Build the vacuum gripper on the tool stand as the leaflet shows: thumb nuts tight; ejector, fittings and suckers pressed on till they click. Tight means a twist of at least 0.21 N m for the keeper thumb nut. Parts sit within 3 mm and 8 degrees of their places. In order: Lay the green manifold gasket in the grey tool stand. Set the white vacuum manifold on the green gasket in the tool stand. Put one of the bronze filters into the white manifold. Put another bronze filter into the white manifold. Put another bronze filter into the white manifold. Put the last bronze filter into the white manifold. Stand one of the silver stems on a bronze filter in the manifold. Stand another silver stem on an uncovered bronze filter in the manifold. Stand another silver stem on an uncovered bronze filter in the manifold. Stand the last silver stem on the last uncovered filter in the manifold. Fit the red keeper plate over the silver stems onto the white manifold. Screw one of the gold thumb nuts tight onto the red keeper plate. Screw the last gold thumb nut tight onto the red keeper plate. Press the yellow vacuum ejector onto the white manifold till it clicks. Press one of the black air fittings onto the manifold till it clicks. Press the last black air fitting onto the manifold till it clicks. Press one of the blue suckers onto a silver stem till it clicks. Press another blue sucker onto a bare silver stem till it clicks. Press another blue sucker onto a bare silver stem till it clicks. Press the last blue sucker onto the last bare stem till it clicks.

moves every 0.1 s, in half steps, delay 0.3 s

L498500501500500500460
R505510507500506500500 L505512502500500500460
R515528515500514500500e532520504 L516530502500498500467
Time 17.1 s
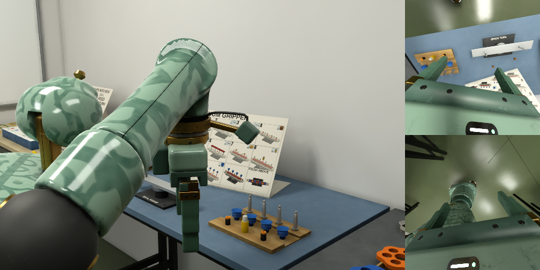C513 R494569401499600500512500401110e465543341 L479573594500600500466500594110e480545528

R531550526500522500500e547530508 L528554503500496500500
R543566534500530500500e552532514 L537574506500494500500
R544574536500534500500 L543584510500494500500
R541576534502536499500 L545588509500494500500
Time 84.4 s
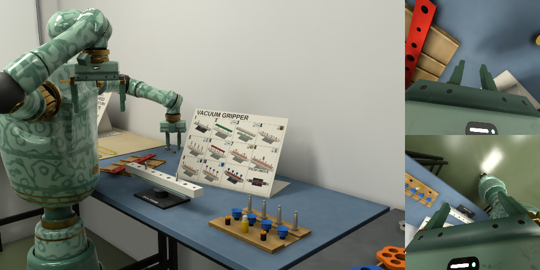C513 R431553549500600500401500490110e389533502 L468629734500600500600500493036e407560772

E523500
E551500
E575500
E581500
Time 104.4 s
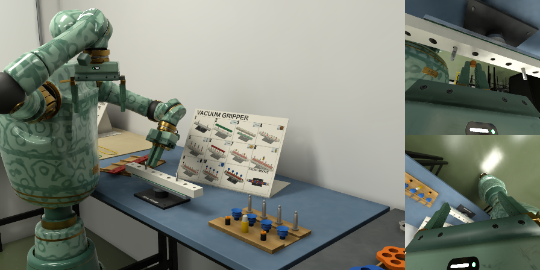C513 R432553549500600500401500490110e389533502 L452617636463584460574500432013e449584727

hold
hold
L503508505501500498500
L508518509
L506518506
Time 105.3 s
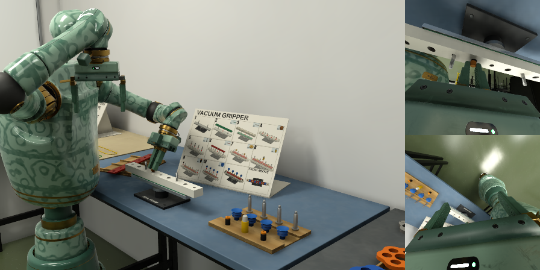C513 R432553549500600500401500490110e389533502 L454621638463584460573500432013e448586727

hold
hold
hold
L500498500500500500513
hold
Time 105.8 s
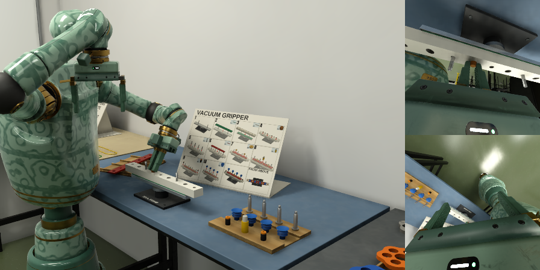C513 R432553549500600500401500490110e389533502 L454622637464584460573499432013e448586727

hold
hold
hold
hold
R509514486500500500460 L497478501
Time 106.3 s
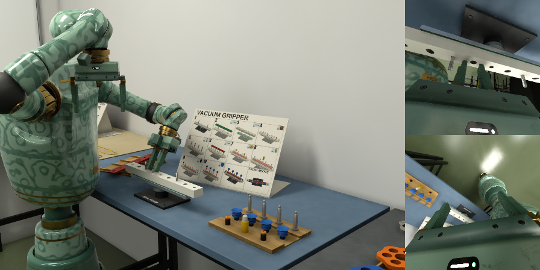C513 R432553549500600500401500490110e389533502 L454622637464584460573499432026e448586727

R520528471500500500460 L497456501
R532542456500500500460 L499444508503498499500
R541554446500502500460 L498438518505492497500
R544560443 L497434539508484494500
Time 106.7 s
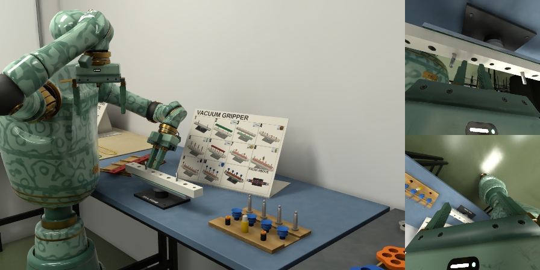C513 R433555547500600500401500490089e388534501 L453618638464584460573499432026e448585728

R545562439 L497430560513476492500
R544562437 L494430574516474491500
R544562437 L492436582516472491500
R546562437 L490444587518472491500
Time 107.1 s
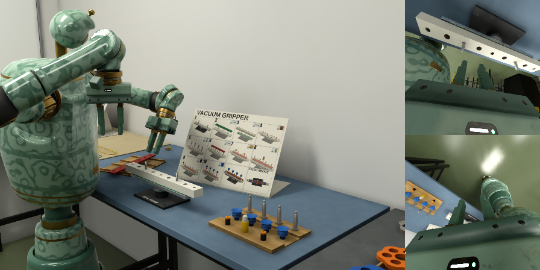C513 R442567535499600500400499491034e385540500 L453605644471587461579499439026e451575733

R548564438 L489454596519472494500
R548562438499502497500 L490464600520472496500
R546562437 L489470604520472496500
R543560441 L488476606520472496500
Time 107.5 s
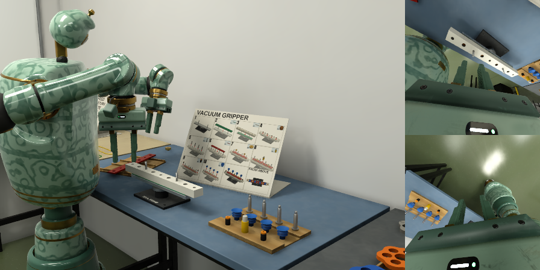C513 R452581521499600501400499491034e385544499 L452591663486593467590499457026e445560748

R541554446 L487484608520472496500
R533542458 L486498607520472498500
R523530470 L486510607522470499500
R511514485 L487520603522472499500
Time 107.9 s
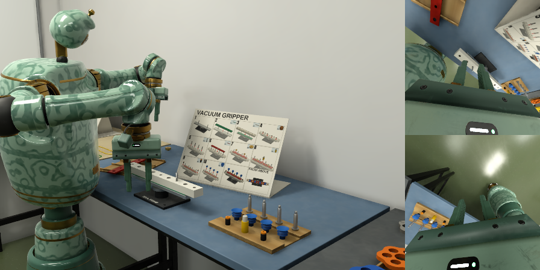C513 R462595507499600501400499492034e389545500 L449585686496598479598500478026e429550762

L486528592521474501500
L488528574516480501500
L494522551512486502500
L496512526
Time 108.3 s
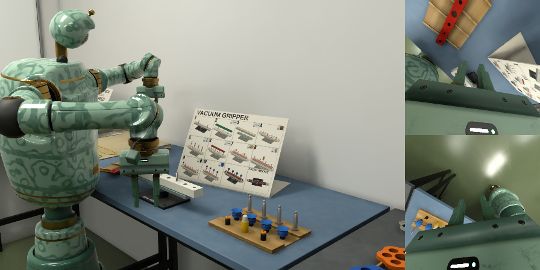C513 R466601502500600500400500492034e393546501 L447588708500600493600500500026e410548772

hold
R500500500 L499500502
hold
hold
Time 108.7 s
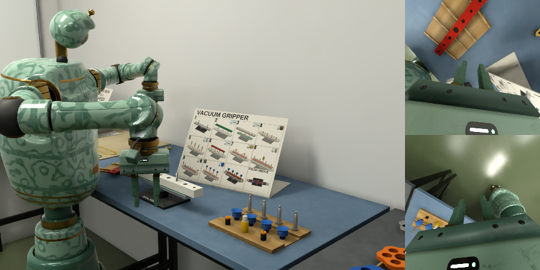C513 R467601502500600500400500492034e393546501 L445592717500600500600500509026e401549774

B500497505
B499492515
B498486527
B497481537
B497476546
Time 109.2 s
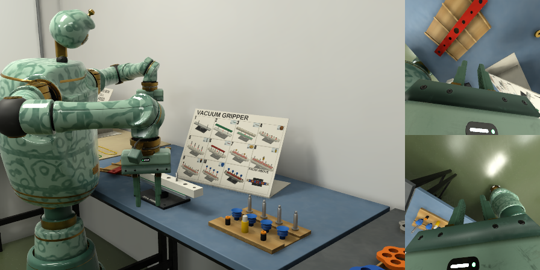C513 R468601502500600500400500490034e394546500 L445592718500600500599500510026e400549774

B497471554
B497467562
B497464569
B497461573
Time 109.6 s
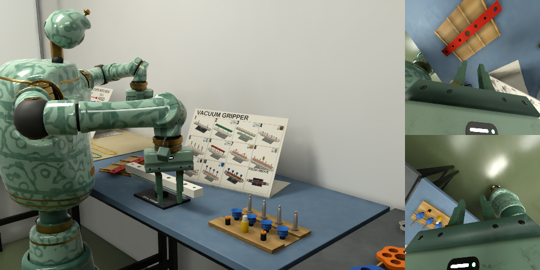C513 R482601507500600500402500478034e407546496 L432592717500600500597500522026e384549769

B497460576
B497460578
B497459578
B496460575
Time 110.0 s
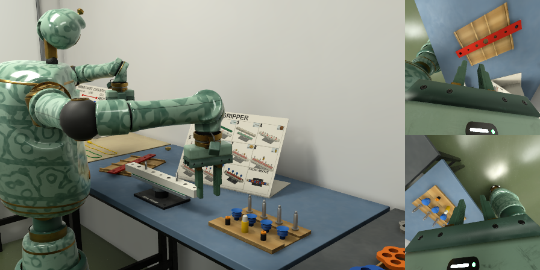C513 R506601518500600500409500458034e434546492 L412592713500600500590500543026e354549754

B496462571
B497464567
B497468561
B497472553
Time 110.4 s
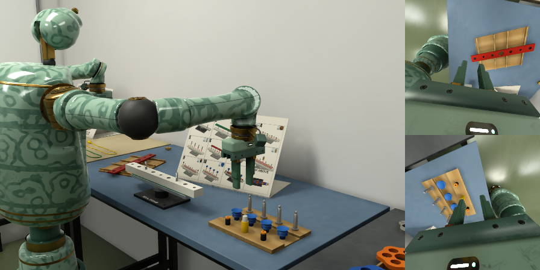C513 R528601537500600500422500438034e464546494 L391592704500600500578500563026e326549730

B498477544
B498482534
B498488523
B499494512
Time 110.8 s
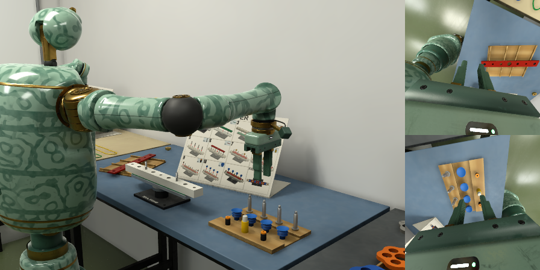C513 R541601552500600500433500426034e488546501 L379592695500600500567500574026e307549706

hold
hold
hold
hold
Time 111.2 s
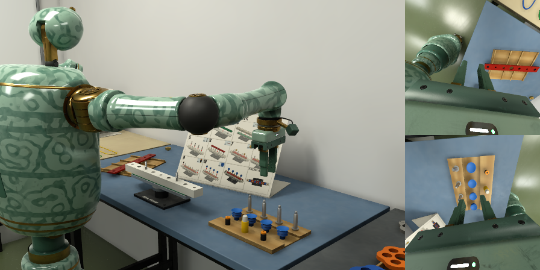C513 R546601560500600500439500421034e497546505 L373592690500600500561500579026e301549696

E498500
E481500
E452500
E420500
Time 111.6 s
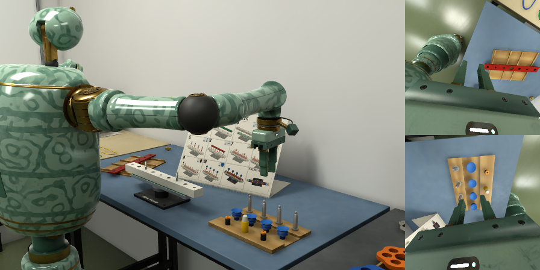C513 R546601560500600500439500421034e497546505 L373592690500600500561500579026e301549696

E398500
E395500
E412500
E444500
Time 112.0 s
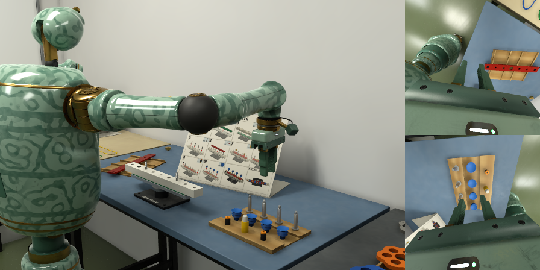C513 R546601560500600500439500421034e497546505 L373592690500600500561500579026e301549696

hold
hold
hold
hold
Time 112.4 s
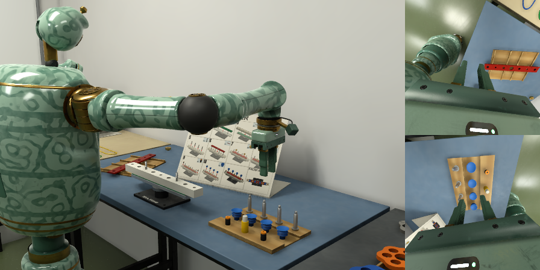C513 R546601560500600500439500421034e497546505 L373592690500600500561500579026e301549696

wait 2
R518514497
R539532493
R560550490500502500500
R576562487
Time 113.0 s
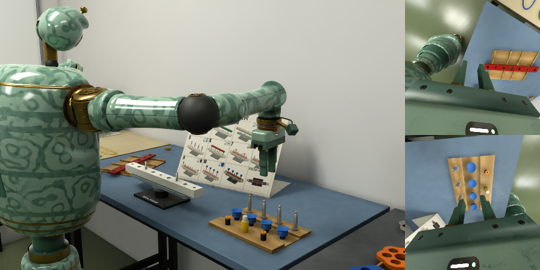C513 R546601560500600500439500421034e497546505 L373592690500600500561500579026e301549696

R579566485501502498500
R574562486499502497500
R553552490499502497500
R529538494
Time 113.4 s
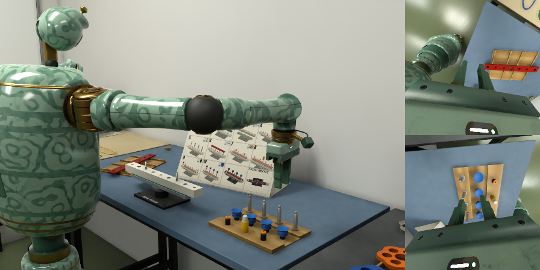C513 R558611558499600500438499422034e501549513 L373592690500600500561500579026e301549696

R514522497
R505510499
hold
hold
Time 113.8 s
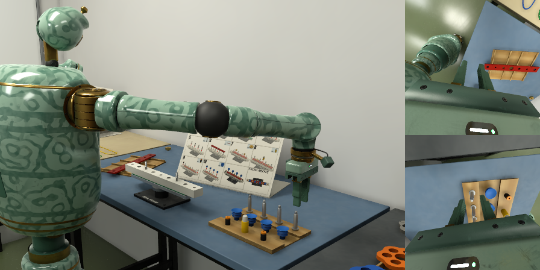C513 R569623556499600500437499422034e505554525 L373592690500600500561500579026e301549696

hold
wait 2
R491508506
R483520516
R483528516
